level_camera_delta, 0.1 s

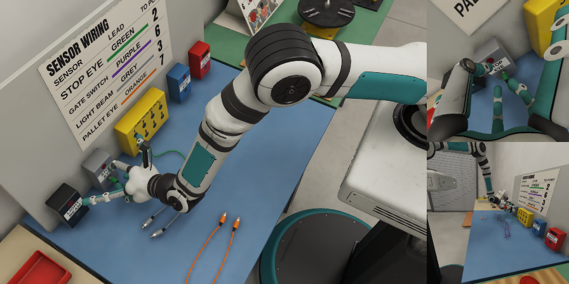R -264 860 494, -78 44 45, 39 90 -21, 42, tips 0 -29 147, 113 -37 129, 18 24 147, -17 23 147, -113 -36 129. Base. Camera 958, -1 82 58, 100 1 0

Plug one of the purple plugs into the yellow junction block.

R525480493498503494499t500500500i500500500m500500500r501499500l500500500 B500500500
